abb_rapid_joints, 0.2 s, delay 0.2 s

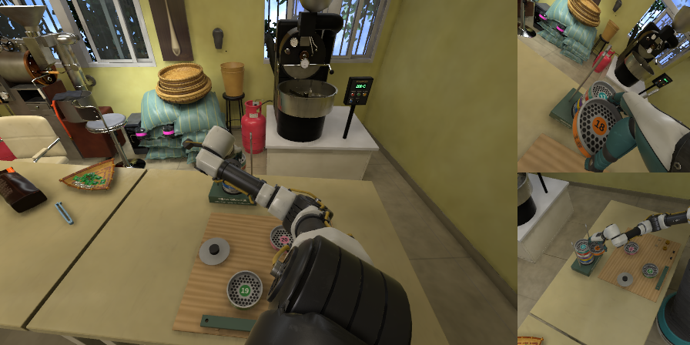R joints 14 51 94 14 -90 63, 442 -598 244, 3 -5 -100, 41 -91 6, 96, tips 15 -13 121, 21 110 121, 4 106 125, -13 103 122, -28 101 104. Torso joints 453. Base. Head -62 38. Camera 32 -82 747, 37 -69 -63, -88 -47 0
MoveAbsJ [14.4,50.6,93.9,14.1,-89.7,63.3], vmax, fine, tool0;
g_MoveTo 96.0;
Set_thumb [14.8,-12.7,121.2];
Set_index [20.8,110.2,121.4];
Set_middle [4.1,106.2,125.1];
Set_ring [-12.6,102.6,121.6];
Set_little [-27.8,101.4,103.9];
Set_torso [453.0];
Set_base [0.0,0.0,0.0];
Set_head [-61.8,38.5];

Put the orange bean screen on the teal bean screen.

MoveAbsJ [36.5,45.5,63.9,6.8,-78.1,46.6], vmax, fine, tool0;
g_MoveTo 90.9;
Set_thumb [13.7,-6.5,122.3];
Set_index [20.3,101.8,125.0];
Set_middle [5.1,98.4,126.0];
Set_ring [-12.5,102.3,121.7];
Set_little [-27.8,101.6,104.2];
Set_head [-61.7,38.4];
